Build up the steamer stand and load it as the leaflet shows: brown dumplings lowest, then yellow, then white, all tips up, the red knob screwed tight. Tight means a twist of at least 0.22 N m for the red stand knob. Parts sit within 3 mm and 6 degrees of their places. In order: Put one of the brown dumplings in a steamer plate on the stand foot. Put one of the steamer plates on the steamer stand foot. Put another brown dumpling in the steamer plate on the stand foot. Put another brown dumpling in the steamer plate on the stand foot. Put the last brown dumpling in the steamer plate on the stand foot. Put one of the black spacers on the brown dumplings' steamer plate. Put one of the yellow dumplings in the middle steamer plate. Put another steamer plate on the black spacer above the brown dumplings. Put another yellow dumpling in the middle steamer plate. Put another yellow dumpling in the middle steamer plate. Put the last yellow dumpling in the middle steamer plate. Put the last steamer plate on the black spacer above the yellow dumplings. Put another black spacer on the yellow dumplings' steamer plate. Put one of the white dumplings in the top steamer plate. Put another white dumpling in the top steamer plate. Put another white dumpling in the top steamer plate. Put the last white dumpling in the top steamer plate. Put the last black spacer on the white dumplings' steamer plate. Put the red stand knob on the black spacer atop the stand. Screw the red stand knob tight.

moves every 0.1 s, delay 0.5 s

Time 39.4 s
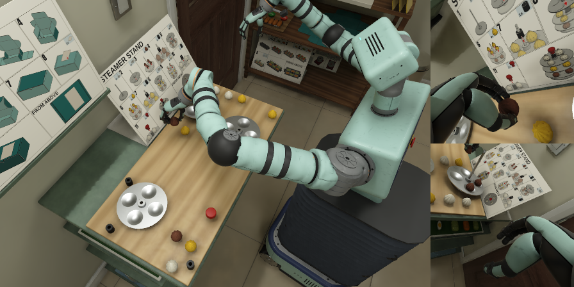C553 R538692530500600500401500484045t512511605i520568605m505568606e620687521 L467711435500600500599500517026t512480604i521442605m505440605e508657365

L505506504t502490498
hold
hold
L501498499
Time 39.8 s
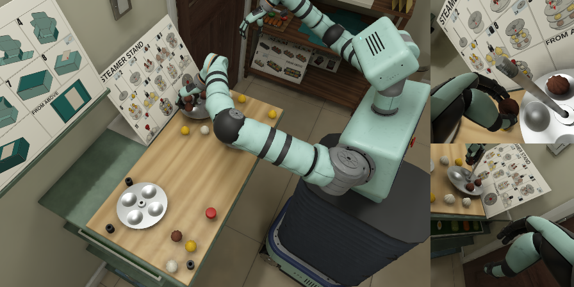C553 R538692530500600500401500484045t512511605i520568605m505568606e620687521 L478713452500600500599500517026t512480604i521442605m505440605e512657382

L501499499
L500504498t500491498i499505499m500505499
L500510497t500493499i499504499m500504499
L501511497
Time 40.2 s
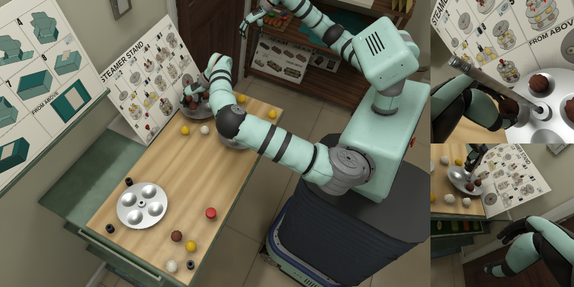C553 R538692530500600500401500484045t512511605i520568605m505568606e620687521 L480716456500600500599500517026t513480604i521442605m505440605e513659386

L501509498t500494499i499503499m500503499
L501505499t500498500i500501500m500501500
Lt500500499i500499500m500499500
Lt500501500i500498500m500498500
